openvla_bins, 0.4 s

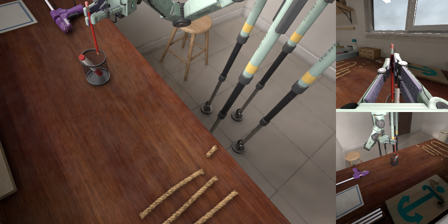R -197 -251 522, -46 69 -56, -87 -47 14, 6. Camera 1312, 10 -53 -84

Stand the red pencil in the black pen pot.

127 143 151 130 125 130 0
